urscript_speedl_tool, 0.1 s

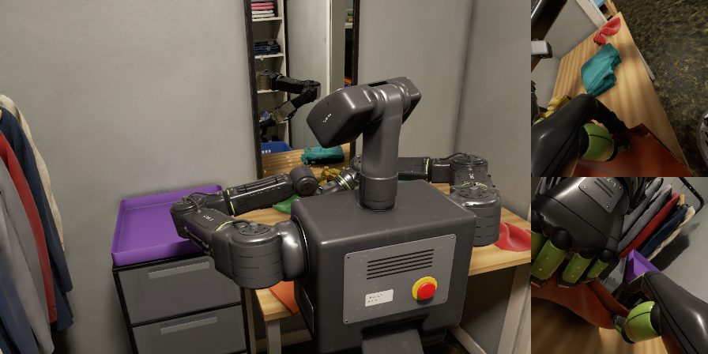R 113 631 1094, -34 94 -9, -90 -35 -26, 2, tips 16 42 122, 21 59 125, 4 59 124, -13 55 122, -28 57 109. L 154 631 974, -8 100 -4, -89 -9 -45, 1, tips 16 -37 126, 22 -55 127, 7 -52 126, -13 -47 122, -28 -49 110. Base. Camera 1580, -2 40 92, 100 6 0

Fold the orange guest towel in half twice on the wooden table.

speedl(in_tool([0.001, 0.122, -0.084, 0.03, -0.06, 0.10]), a=5) # right
rq_move(255) # right
set_thumb([0.000, 0.000, 0.000]) # right
set_index([0.000, 0.000, 0.000]) # right
set_middle([0.000, 0.000, 0.000]) # right
set_ring([0.000, 0.000, 0.000]) # right
set_little([0.000, 0.000, 0.000]) # right
speedl(in_tool([-0.015, 0.102, -0.107, 0.04, 0.03, 0.16]), a=5) # left
rq_move(255) # left
set_thumb([0.000, 0.000, 0.000]) # left
set_index([0.000, 0.000, 0.000]) # left
set_middle([0.000, 0.000, 0.000]) # left
set_ring([0.000, 0.000, 0.000]) # left
set_little([0.000, 0.000, 0.000]) # left
set_base([0.000, 0.000, 0.00])
